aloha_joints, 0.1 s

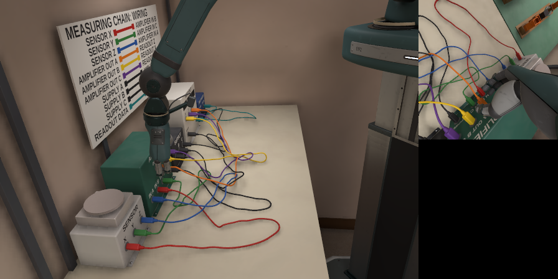R joints 23 69 76 28 -87, 580 -260 137, -17 -58 -80, 42 69 -59, 33, tips 15 23 125, 24 71 125, 7 71 125. Torso joints 849. Base. Camera 751 503 567, -34 -83 -44, -91 41 -9
[0.407, 1.202, 1.320, 0.492, -1.526, 0.35, 0.015, 0.023, 0.125, 0.024, 0.071, 0.125, 0.007, 0.071, 0.125, 0.849, 0.000, 0.000, 0.000]

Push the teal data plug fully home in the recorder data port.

[0.403, 1.076, 1.516, 0.405, -1.487, 0.42, 0.015, 0.020, 0.125, 0.024, 0.074, 0.125, 0.007, 0.074, 0.126, 0.849, 0.000, 0.000, -0.001]
